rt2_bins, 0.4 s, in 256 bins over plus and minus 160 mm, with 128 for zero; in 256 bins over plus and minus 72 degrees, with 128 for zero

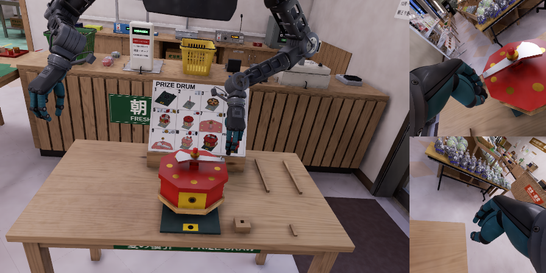R 386 -341 1142, 0 0 -100, 92 -38 0, 22, tips 15 29 124, 24 66 126, 7 65 125, -10 41 66. L 226 202 1024, 1 1 -100, -99 -12 -1, 22, tips 15 -28 124, 24 -64 125, 6 -67 125, -10 -43 56. Base. Camera 1110 123 1516, -88 -1 -47, -7 99 10

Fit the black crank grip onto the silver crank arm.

0 128 128 128 128 128 128 197 128 128 128 128 128 128 128 128 128 128 128 128 167 112 148 128 128 128 236 128 128 128 128 128 128 128 128 128 128 128 128 128 128 128
